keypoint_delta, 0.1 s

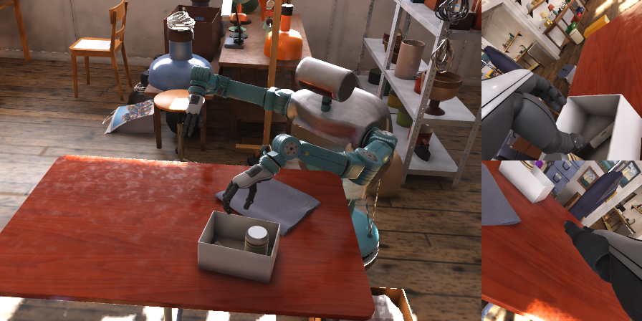R -140 802 1513, -3 99 -14, -22 -14 -97, 28, tips 55 104 74, 27 143 97, 4 150 106. L 27 781 1027, -20 97 -14, 80 24 54, 52, tips 15 -14 124, 21 -81 125, 4 -81 125. Camera 1684, 2 52 85, 100 -5 0

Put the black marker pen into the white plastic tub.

R500500500500501505498500496t500500500i499500500m500503496 L538487524520504511486498496t500509500i500491500m500491500
